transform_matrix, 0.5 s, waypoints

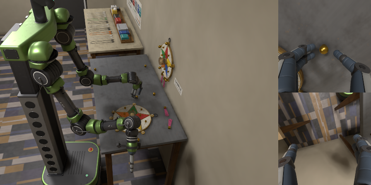R 520 -450 972, 0 0 -100, 0 100 0, 126, tips 0 -75 146, 12 74 147, -12 74 147. L 581 266 835, 0 0 -100, 65 76 0, 42, tips 0 30 145, 12 -29 147, -12 -30 147. Base. Camera 487 -1216 2110, 6 76 -64, 100 -4 4
right matrix: -1.000 0.004 -0.004 0.520 0.004 1.000 0.001 -0.450 0.004 0.001 -1.000 0.972; gripper: 0.126; thumb: 0.000 -0.075 0.146; index: 0.012 0.074 0.147; middle: -0.012 0.074 0.147
left matrix: -0.756 0.654 0.004 0.581 0.654 0.756 0.000 0.266 -0.003 0.003 -1.000 0.835; gripper: 0.042; thumb: 0.000 0.030 0.145; index: 0.012 -0.029 0.147; middle: -0.012 -0.030 0.147
base: 0.000 0.000 0.000

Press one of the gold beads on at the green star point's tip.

right matrix: -1.000 0.004 -0.004 0.520 0.004 1.000 0.002 -0.450 0.004 0.002 -1.000 0.972
left matrix: -0.756 0.654 0.005 0.580 0.654 0.756 0.000 0.266 -0.004 0.004 -1.000 0.823; gripper: 0.041; middle: -0.012 -0.028 0.147
